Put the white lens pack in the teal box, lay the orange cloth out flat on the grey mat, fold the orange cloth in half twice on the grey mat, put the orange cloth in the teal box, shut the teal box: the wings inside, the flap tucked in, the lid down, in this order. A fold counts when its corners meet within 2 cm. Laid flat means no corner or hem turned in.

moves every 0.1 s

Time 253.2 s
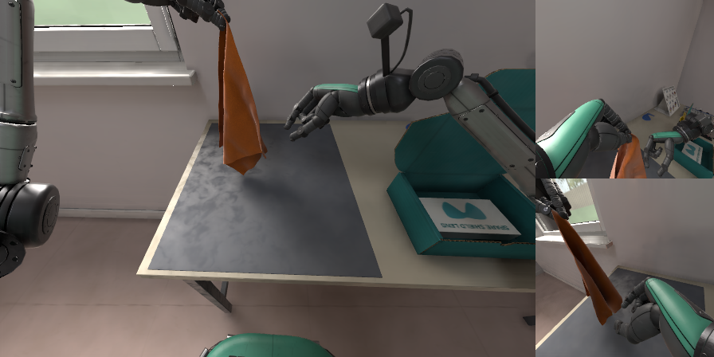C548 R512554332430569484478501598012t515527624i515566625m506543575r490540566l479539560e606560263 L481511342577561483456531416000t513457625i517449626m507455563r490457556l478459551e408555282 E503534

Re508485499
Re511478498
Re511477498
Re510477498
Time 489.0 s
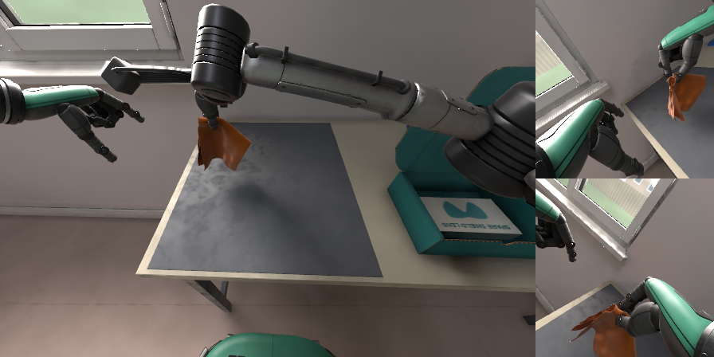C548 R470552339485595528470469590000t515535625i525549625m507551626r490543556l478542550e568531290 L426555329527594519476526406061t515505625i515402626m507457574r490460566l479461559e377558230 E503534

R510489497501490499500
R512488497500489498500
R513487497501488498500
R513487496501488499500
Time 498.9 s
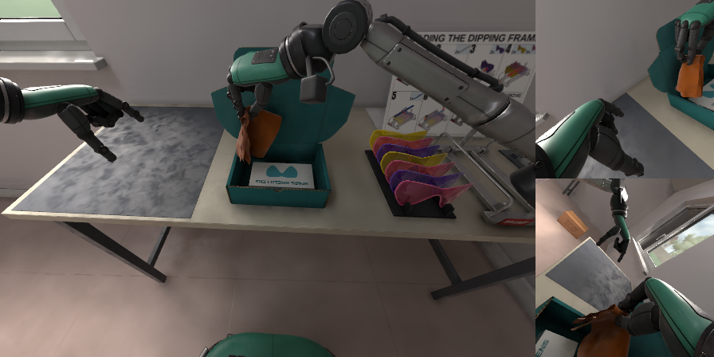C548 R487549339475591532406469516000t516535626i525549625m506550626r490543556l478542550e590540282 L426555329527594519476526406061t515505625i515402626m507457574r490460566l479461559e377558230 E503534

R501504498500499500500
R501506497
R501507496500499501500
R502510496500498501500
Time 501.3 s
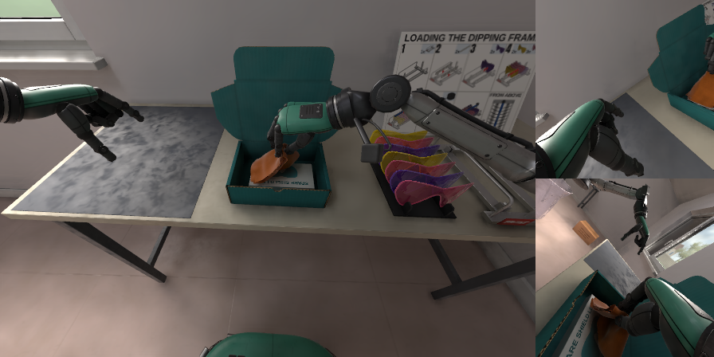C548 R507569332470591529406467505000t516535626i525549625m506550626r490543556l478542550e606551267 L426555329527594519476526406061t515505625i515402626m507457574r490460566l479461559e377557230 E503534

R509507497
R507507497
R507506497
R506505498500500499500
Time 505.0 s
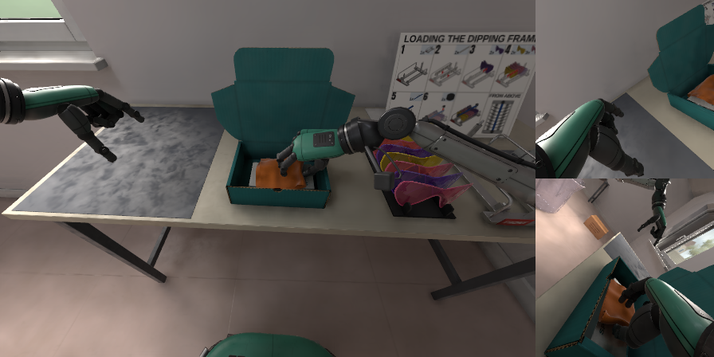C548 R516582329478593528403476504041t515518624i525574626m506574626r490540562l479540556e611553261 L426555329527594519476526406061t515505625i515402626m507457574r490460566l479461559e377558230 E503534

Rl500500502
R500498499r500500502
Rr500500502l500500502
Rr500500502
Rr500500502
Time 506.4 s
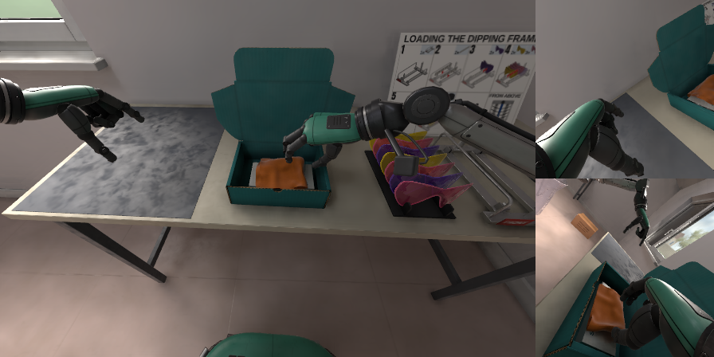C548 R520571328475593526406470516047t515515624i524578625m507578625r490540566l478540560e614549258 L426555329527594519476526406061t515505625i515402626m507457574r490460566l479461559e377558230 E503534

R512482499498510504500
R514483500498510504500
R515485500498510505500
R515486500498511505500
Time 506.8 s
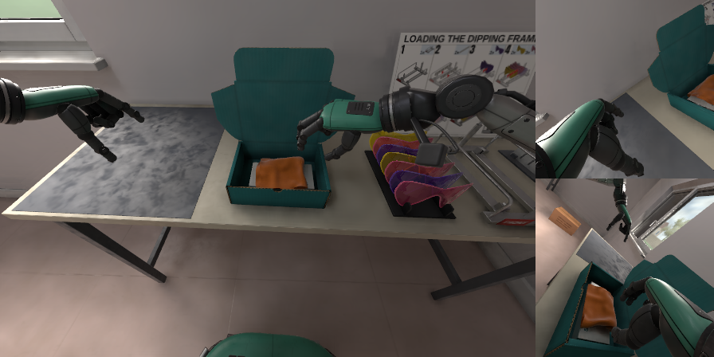C548 R526564328473592528412465532047t515515624i524578625m507578625r490540566l478540560e619546252 L426555329527594519476526406061t515505625i515402626m507457574r490460566l479461559e377558230 E503534

R515488500498511504500
R515489500498510504500
R514491499499510504500
R516492500500511503500
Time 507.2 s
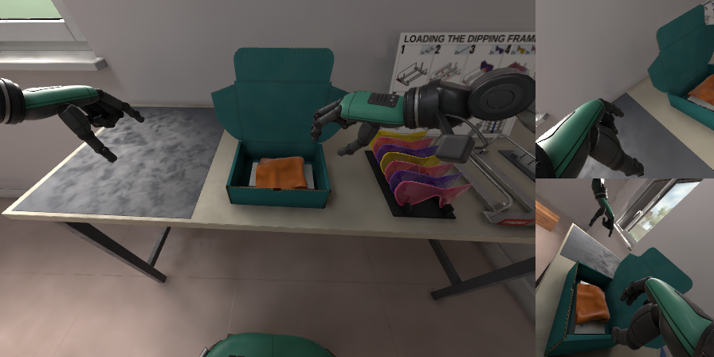C548 R533559328472591530420461546047t515515624i524578625m507578625r490540566l478540560e622543246 L426555329527594519476526406061t515505625i515402626m507457574r490460566l479461559e377558230 E503534

R518491501500511504500
R521492502499511504500
R522493503499511504500
R523493504500511503500
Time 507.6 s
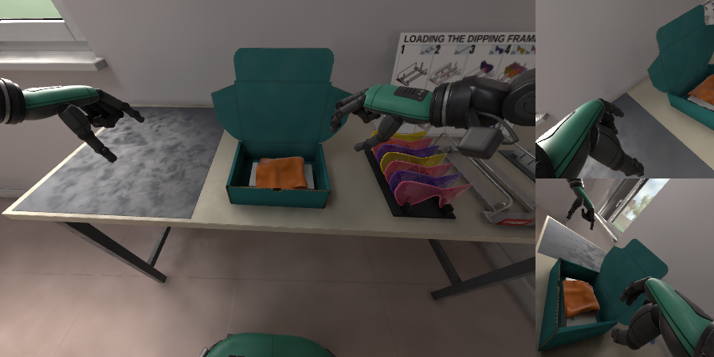C548 R542556330472590534432457559047t515515624i524578625m507578625r490540566l478540560e626540238 L426555329527594519476526406061t515505625i515402626m507457574r490460566l479461559e377558230 E503534

R523493504500510503500
R520494504500509503500
R517497504500508503500
R513498503500506502500
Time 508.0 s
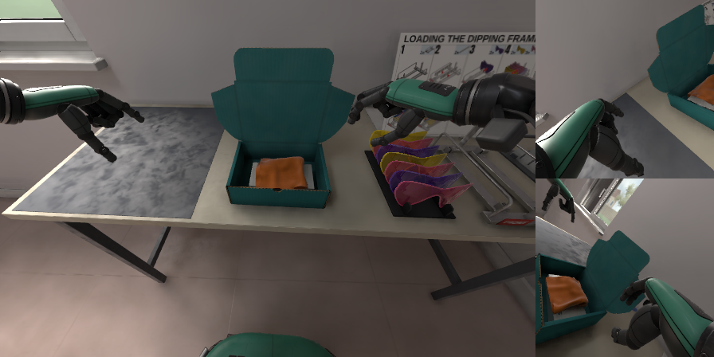C548 R550554332473589538442454567047t515515624i524578625m507578625r490540566l478540560e627537232 L426555329527594519476526406061t515505625i515402626m507457574r490460566l479461559e377558230 E503534

R509499501500505501500
R505499500
hold
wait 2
Rt505502501i500504500m500501500
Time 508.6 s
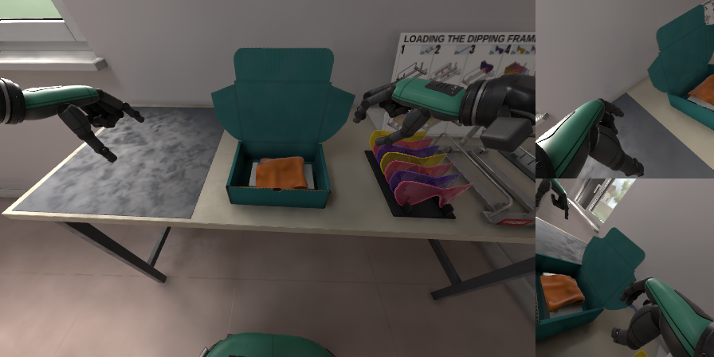C548 R552554332474588539445453569047t515515624i524578625m507578625r490540566l478540560e628536230 L426555329527594519476526406061t515505625i515402626m507457574r490460566l479461559e377558230 E503534

Rt529516499i501520499m500513503r500499507l500499501
Rt549538487i502541491m499539500r499508533l500499514
Rt549558469i502556476m499559488r495550553l492522540
Rt522567456i502545474m498558476r493594532l483565537
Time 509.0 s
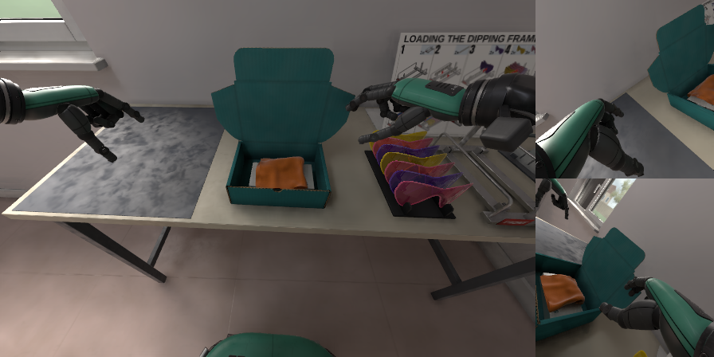C548 R552554332474588539445453569053t563548614i526618617m506615626r489548601l479539577e628536230 L426555329527594519476526406061t515505625i515402626m507457574r490460566l479461559e377558230 E503534

Rt494555460i500522483m498537478r494595498l480580511
Rt485532477i500506494m499516487r497559477l487558490
Rt490512491i500499501m500503497l496521489
Rt496498505i501493507m500476516r500495504
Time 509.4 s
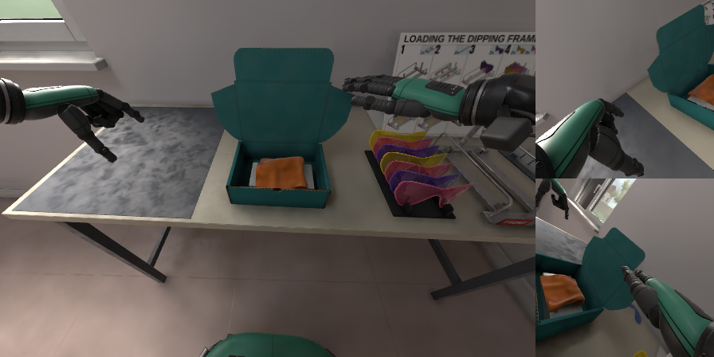C548 R552554332474588539445453569029t560602575i526640600m504652604r483643600l460617591e628536230 L426555329527594519476526406061t515505625i515402626m507457574r490460566l479461559e377558230 E503534

Rt492488514i502483514m500420518r503446522l502480511
Rt484482517i503478516m501393479r506403498l512437505
Rt477481513i502478514m501418443r507408456l518423473
Rt481490505i500485508r504448441l514444456
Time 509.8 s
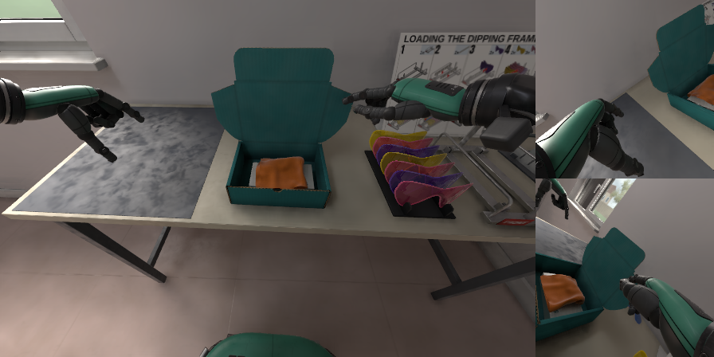C548 R552554332474588539445453569000t543585593i529618618m505544593r489549601l470555597e628536230 L426555329527594519476526406061t515505625i515402626m507457574r490460566l479461559e377558230 E503534

Rt490495502l508482458
Rt496497501m500501493
Rt500497501i500499500m500500497r500501494l501501493
Lt505497501i500497499m500500501
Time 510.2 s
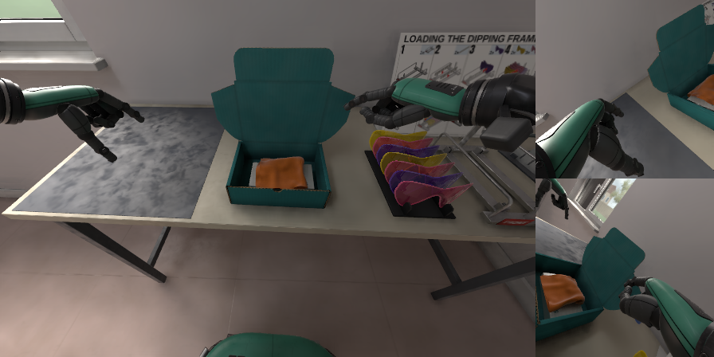C548 R552554332474588539445453569000t532580594i528610621m505541565r490537561l478537555e628536230 L426555329527594519476526406061t515505625i515402626m507457574r490460566l479461559e377558230 E503534

Lt533477500i502486495m499501515r500501506l500500502
Rt500499500 Lt555450487i506474488m497472545r498492533l499500515
Lt552425467i508466480m497419545r495450553l492477541
Lt518417453i509470478m499398516r492406532l481434536
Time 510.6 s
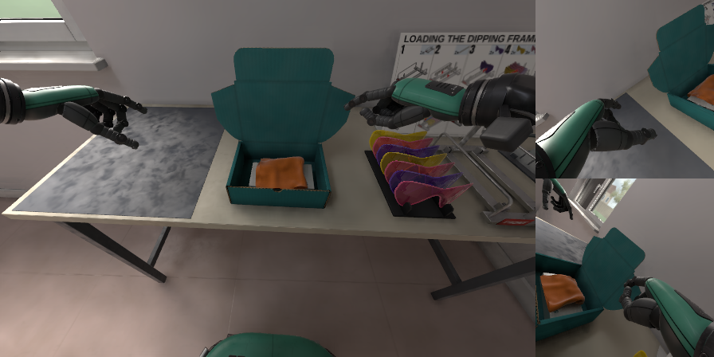C548 R552554332474588539445453569000t533578595i529610621m505540564r490538559l478537554e628536230 L426555329527594519476526406042t569461614i520377615m504431620r488452601l479460578e377558230 E503534

Lt487435459m501421487r494404498l480420511
Lt481466478i504491491r498440477l487439485
Lt489491496i502498498m500492494l496476485
Lt497504506i502506507m500525514r501505504l500495495
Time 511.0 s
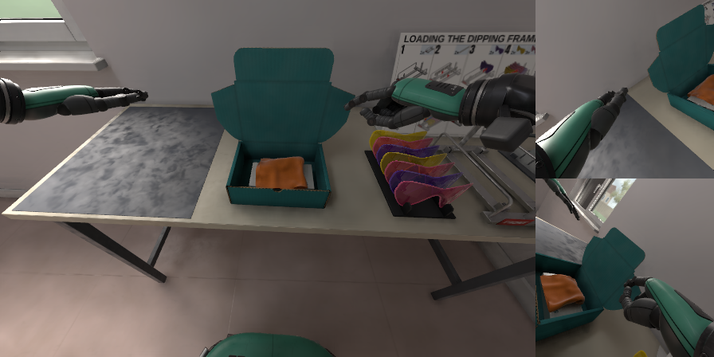C548 R552554332474588539445453569000t533578595i529610621m505540564r490538559l478537554e628536230 L426555329527594519476526406028t560399575i527358598m505353608r482357599l459380588e377558230 E503534

Lt492511514i502517515m500580512r503554522l503522514
Lt483517516i502522517m501603472r507598499l512565510
Lt477517512i501523515m501577445r507592457l518580477
Lt481512506m501531449r507552442l513557453
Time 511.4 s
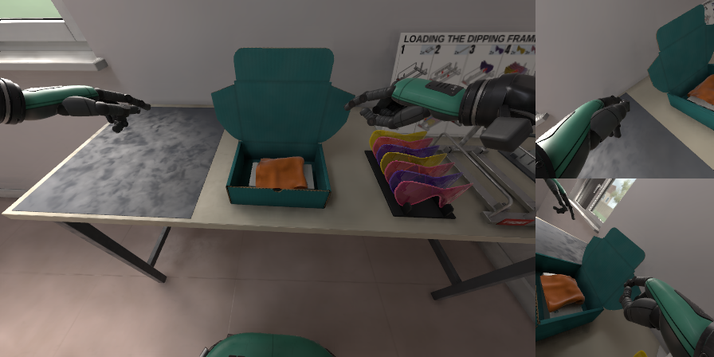C548 R552554332474588539445453569000t533578595i529610621m505540564r490538559l478537554e628536230 L426555329527594519476526406000t544415593i529380617m505457591r488451601l469443598e377558230 E503534

Lt489505502i500510505l508520456
Lt496503500m500500493l503500481
Lt499502501m500499495r500499494
R502500500 L501500501m500499496r500499495
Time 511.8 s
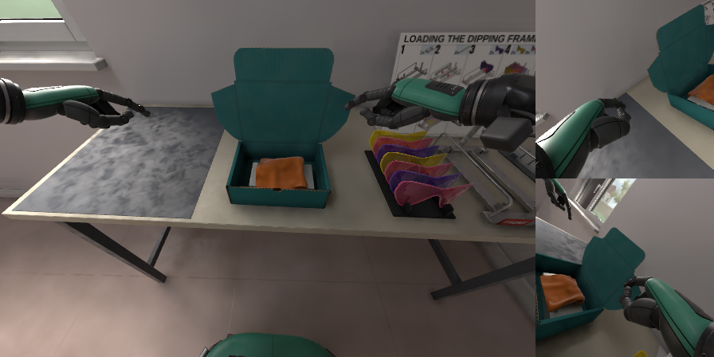C548 R552554332474588539445453569000t533578595i529610621m505540564r490538559l478537554e628536230 L426555329527594519476526406000t533420594i529390621m505461567r490463562l478463555e377558230 E503534

R505501500500501501500 L503501503501501500500t500502501m500499497
R508502500500502501500 L506502506503502501500t500501500
R511502500500503501500 L508503509504502501500
R515503501500503501500 L510504511504503502500
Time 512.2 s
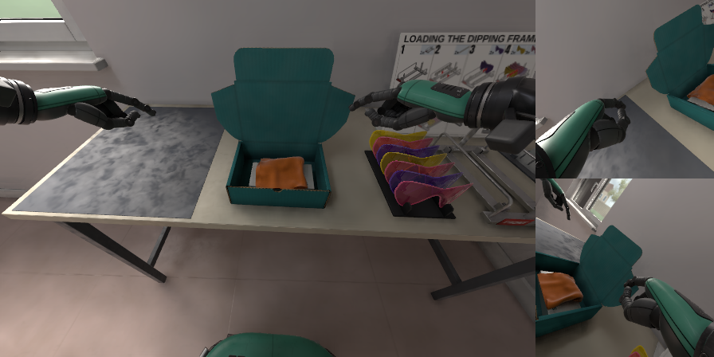C548 R555554332474588539447453570000t533578595i529610621m505540564r490538559l478537554e628535227 L428556332526594521473529408000t533422595i529390621m505460564r490462558l478462555e376556231 E503534

R517505502500504501500 L513505513505503502500
R516505503500504501500 L516505515506503502500
R514505504501504502500 L517504515507504501500
R511505505501505502500 L516504513507504501500
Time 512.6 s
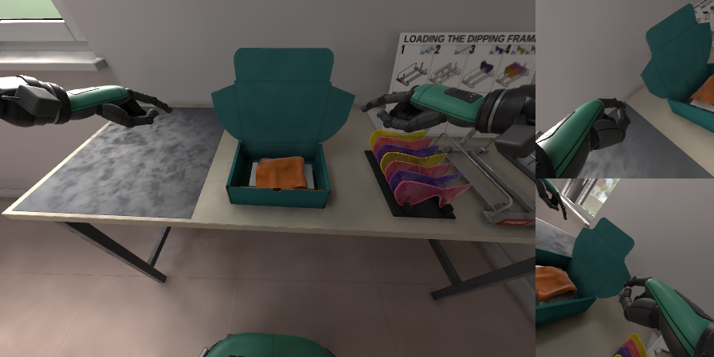C548 R562557334474587541452451573000t533578595i529610621m505540564r490538559l478537554e629533224 L435558338525593528467535412000t533422595i529390621m505460564r490462558l478462555e375550234 E503534

R508506506500505501500 L515504512507504501500
R504505508500504501500 L516504512506504501500
R501506510500505501500 L516504512506504501500
R500506512500505500500 L517503512506503501500
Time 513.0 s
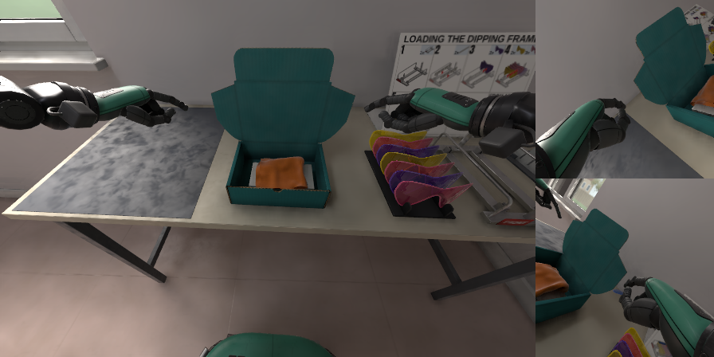C548 R564559337475587543459450576000t533578595i529610621m505540564r490538558l478537554e628534225 L441560344525591534461542418000t533422595i529390621m505460564r490462558l478462555e376550239 E503534

R500506514500505500500 L518503511505503501500
R500505514500505500500 L518504511504503500500
R498505512 L518505511504503500500
R495503510501502500500 L517504510504502500500
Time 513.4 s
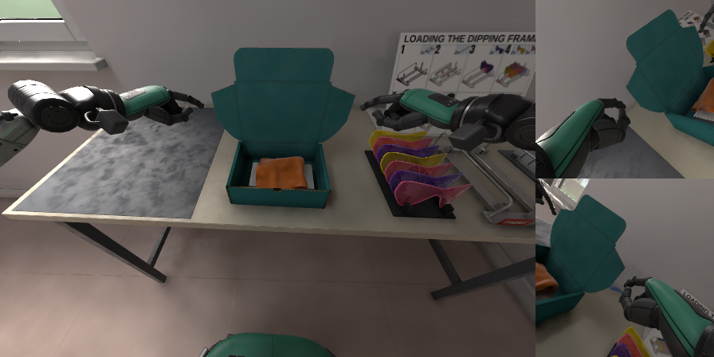C548 R564562343478587544463451579000t533578595i529610621m505540564r490538559l478537554e627538230 L449562349525589539457546422000t533422595i529390621m505460564r490462558l478462555e380558246 E503534

R493502508e498503511 L516502507504502500500
R492501505 L512501505503502500500
R492500504 L509502504502501500500
R494499502 L505500503502501500500
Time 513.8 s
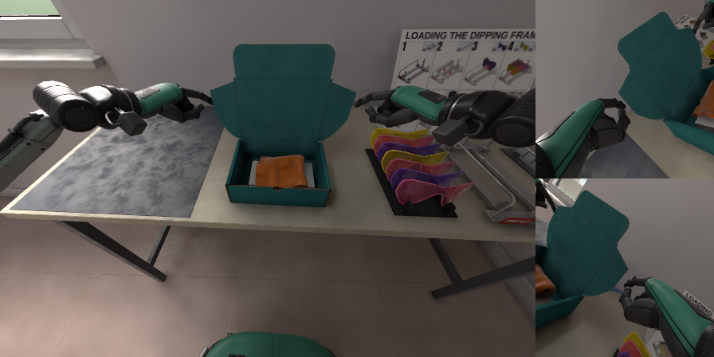C548 R561562345479587545464450579000t533578595i529610621m505540564r490538559l478537554e627538234 L455562352526587542455549425000t533422595i529390621m505460564r490462558l478462555e384562250 E503534

hold
hold
hold
hold
R499500500 L501500500
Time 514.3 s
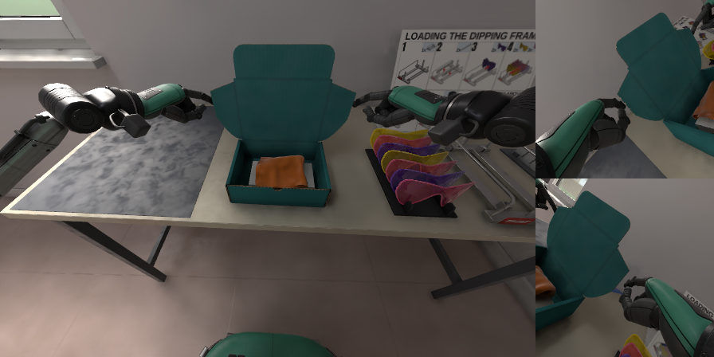C548 R560562346479587545464450579000t533578595i529610621m505540564r490538558l478537554e627539234 L455562352526587543455550426000t533422595i529390621m505460564r490462558l478462555e384562250 E503534

R497500499
R496500499 L502499500
R496500498500499499500 L503499499500499501500
R496501497 L503500497
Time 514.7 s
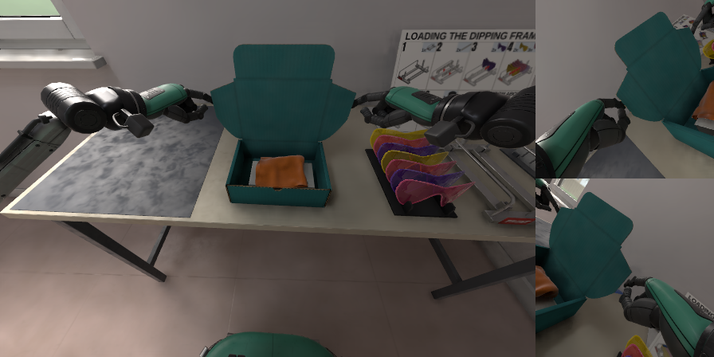C548 R559562345479587545463450579000t533578595i529610621m505540564r490538559l478537554e626539235 L456562352525587543455550426000t533422595i529390621m505460564r490462558l478462555e385563251 E503534

R497501496 L502499496
R498500494 L501499495
R499499493 L500499494
R500499494 L500499494
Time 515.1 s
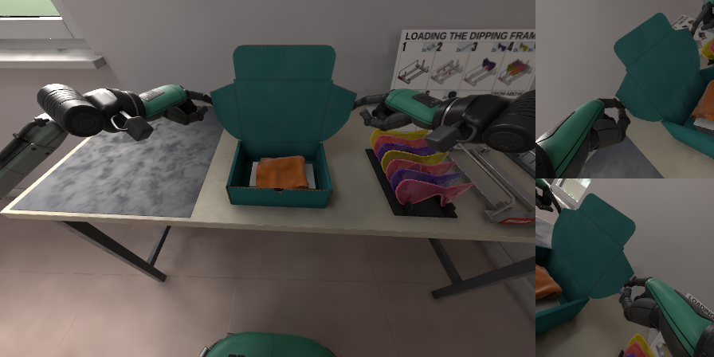C548 R558562343479587545463450579000t533578595i528610621m505540564r490538558l478537554e627538234 L456562350525587543455550426000t533422595i529390622m505460564r490462558l478462555e384562250 E503534

R500499495 L500500494
R498500494 L501500494
R497500494 L501500493
R497499494 L501500493
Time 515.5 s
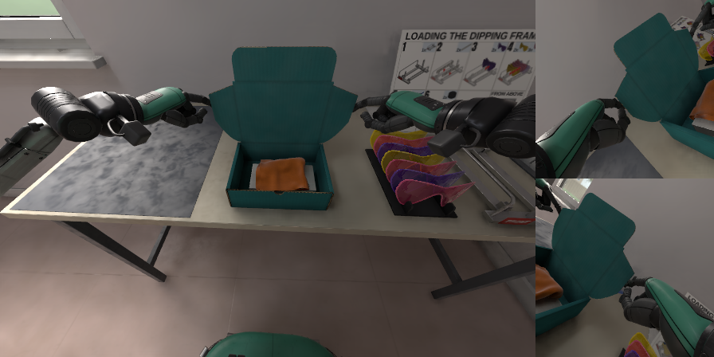C548 R557562340479587545464450579000t533578595i528610621m505540564r490538559l478537554e627538232 L457562347525587543455550426000t533422595i528390622m505460564r490462558l478462555e382561248 E503534

R497500493 L502500493e497495495
R496500494i502500500 L503500493i501500499
R495500494 L504500493
R495501494i503501500 L504501494
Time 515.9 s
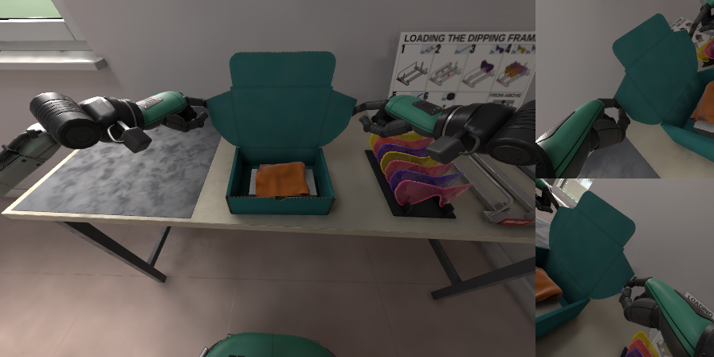C548 R556563338479587545464450579000t533578595i527609622m505540564r490538558l478537554e628537231 L458563345526587543455550426000t533422595i527391621m505460564r490462558l478462555e381560246 E503534

R495501495 L503501496
R495500496i504502499 L504500496
Ri505502499 Li503499500
L504500497i504499500
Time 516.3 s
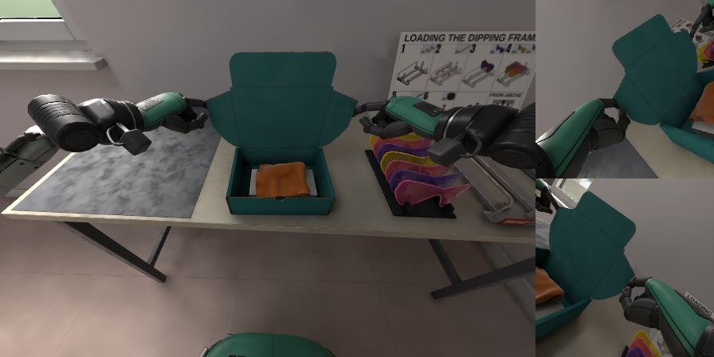C548 R556563337479587545465450579000t533578595i526608622m505540564r490538558l478537554e628537230 L458563344526586543456550425000t533422595i526391621m505460564r490462558l478462555e381560245 E503534

Ri506503499 L503500498i505500500
Li505499499
Ri507503498 Li506499499
Rt502498501
Rt503492508i504502499
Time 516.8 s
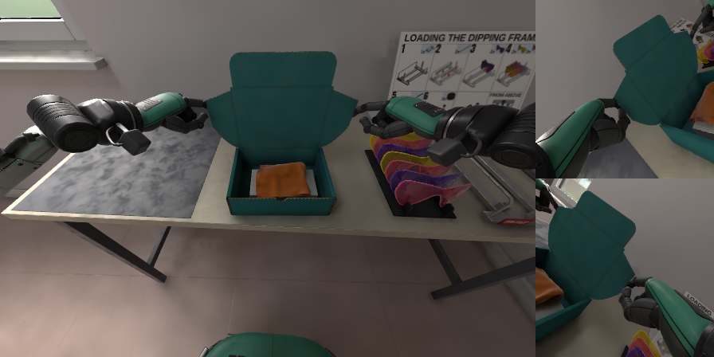C548 R556563337479587545465450579000t534577595i526608622m505540564r490538559l478537554e628537230 L458563343526586543456550425000t533422595i528391621m505460564r490462558l478462555e381560245 E503534

Rt503492509
Rt502492508 Li505498499
Rt502491508
Rt502492507i505502499
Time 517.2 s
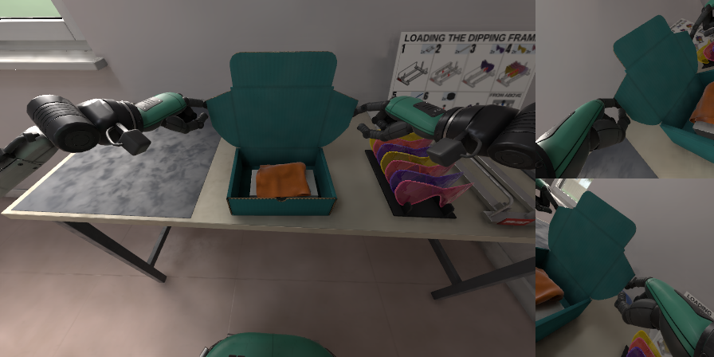C548 R556563337479587545465450579000t537566606i525609622m505540564r490538558l478537554e628537230 L458563343526586543456550425000t533422595i529391621m505460564r490462558l478462555e381560245 E503534

Rt502492506i503501499
Rt502493504 Li505498500
Rt502494503
Rt502494503
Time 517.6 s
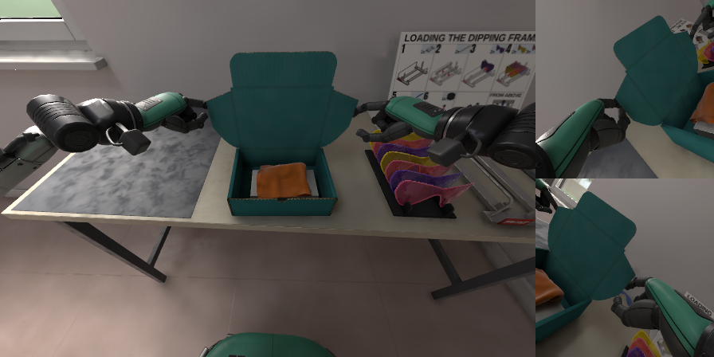C548 R556563337479587545465450579001t539558612i524607622m505540564r490538558l478537554e628537230 L458562343526586543456550426000t533422595i530388621m505460564r490462558l478462555e381560245 E503534

Rt502495502
Rt501496501i503502500 Li503501500
Rt501497501 Li502502500
Rt501499500
Li502500499
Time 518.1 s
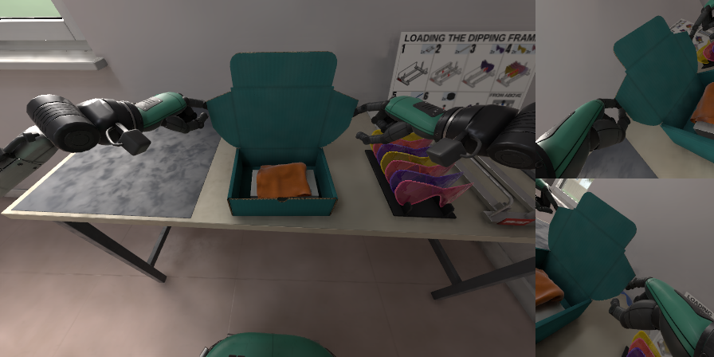C548 R556562337479586545465450579006t541553613i523608622m505540564r490538559l478537554e628537230 L458562343526586543456550426000t533422595i529391622m505460564r490462558l478462555e381560245 E503534

Li503498498
Rt501500500i502500500
hold
Li502499499
R500501499 L499501499i502500500
R504501500 L495500499i502498500
